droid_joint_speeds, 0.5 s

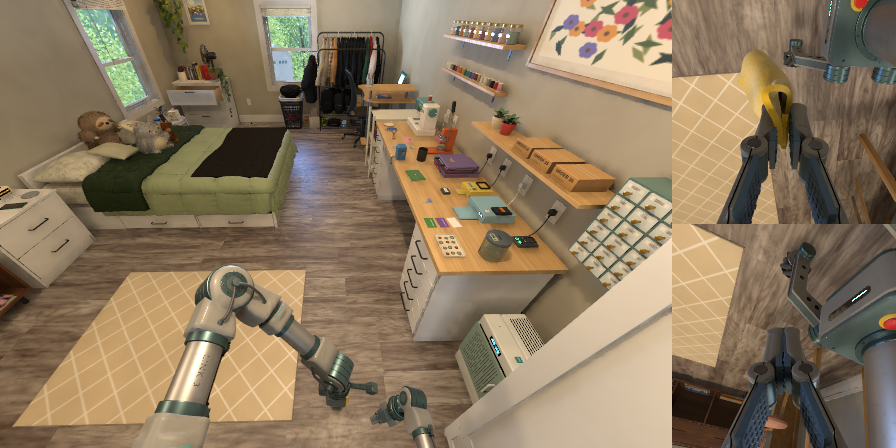R joints -1 3 -8 81 30 -80 59, 335 -113 581, -6 45 -89, -85 -50 -19, 0. L joints 103 9 -131 119 -98 49 -162, 309 23 833, -4 -1 -100, -100 0 4, 7. Torso joints 386. Base. Head 5 40. Camera 88 7 1699, 76 7 -65, 9 -100 0

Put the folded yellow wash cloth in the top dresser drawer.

[0.00, 0.00, 0.00, 0.00, 0.00, 0.00, 0.00, 1.00, 0.00, 0.00, 0.00, 0.00, 0.00, 0.00, 0.00, 0.95, 0.000, 0.161, 0.021, 0.019, 0.00, 0.00]
